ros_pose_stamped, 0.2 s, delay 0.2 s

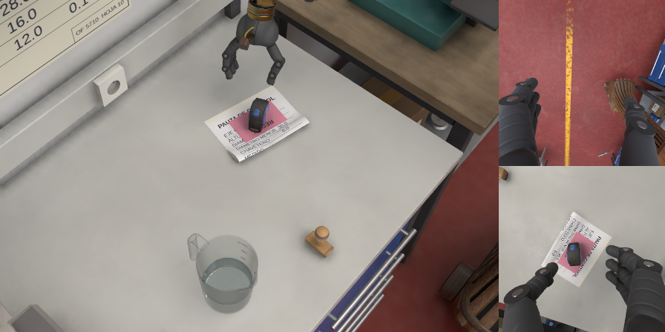R 419 -805 166, 29 11 -95, 39 -92 1, 74, tips 0 -47 145, 23 45 147, 0 45 147, -23 46 147. L 508 688 473, 0 0 -100, 0 -100 0, 126, tips 0 76 145, 23 -74 147, 0 -74 147, -23 -74 147. Camera 1192 -163 1310, -42 -35 -84, -66 75 2
right_pose: {position: {x: 0.4190, y: -0.8047, z: 0.1659}, orientation: {x: -0.968, y: -0.195, z: -0.155, w: 0.028}}
right_gripper: {position: 0.0742}
right_thumb: {thumb_x: 0.0000, thumb_y: -0.0468, thumb_z: 0.1450}
right_index: {index_x: 0.0230, index_y: 0.0449, index_z: 0.1471}
right_middle: {middle_x: 0.0000, middle_y: 0.0450, middle_z: 0.1470}
right_ring: {ring_x: -0.0230, ring_y: 0.0456, ring_z: 0.1466}
left_pose: {position: {x: 0.5085, y: 0.6878, z: 0.4733}, orientation: {x: -1.000, y: 0.000, z: 0.000, w: 0.000}}
left_gripper: {position: 0.1261}
left_thumb: {thumb_x: 0.0000, thumb_y: 0.0757, thumb_z: 0.1449}
left_index: {index_x: 0.0230, index_y: -0.0741, index_z: 0.1465}
left_middle: {middle_x: 0.0000, middle_y: -0.0741, middle_z: 0.1465}
left_ring: {ring_x: -0.0230, ring_y: -0.0741, ring_z: 0.1465}

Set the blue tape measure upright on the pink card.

finished: true
